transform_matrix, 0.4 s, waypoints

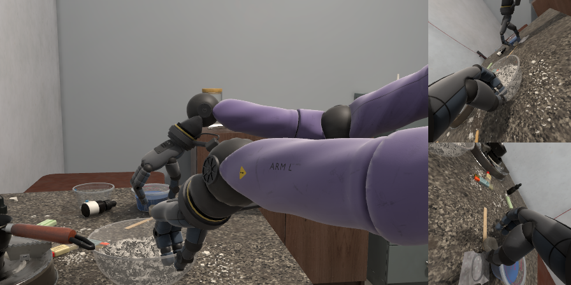R 638 -520 47, 5 -18 -98, 96 29 0, 46, tips 16 9 106, 26 71 107, 7 71 107. L 607 -170 51, 13 -22 -97, -51 82 -26, 0, tips 17 -36 105, 26 -50 106, 7 -50 106. Camera 625 417 295, -11 -98 -15, -99 11 0
right matrix: -0.284 0.957 0.054 0.638 0.940 0.289 -0.182 -0.520 -0.190 0.000 -0.982 0.047; gripper: 0.046; thumb: 0.016 0.009 0.106; index: 0.026 0.071 0.107; middle: 0.007 0.071 0.107
left matrix: -0.849 -0.511 0.133 0.607 -0.528 0.820 -0.219 -0.170 0.003 -0.256 -0.967 0.051; gripper: 0.000; thumb: 0.017 -0.036 0.105; index: 0.026 -0.050 0.106; middle: 0.007 -0.050 0.106

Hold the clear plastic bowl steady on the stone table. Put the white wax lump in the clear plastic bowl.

right matrix: -0.226 0.973 0.046 0.640 0.956 0.231 -0.182 -0.528 -0.188 0.003 -0.982 0.017; thumb: 0.017 0.009 0.106
left thumb: 0.017 -0.045 0.102; index: 0.026 -0.043 0.103; middle: 0.007 -0.047 0.105
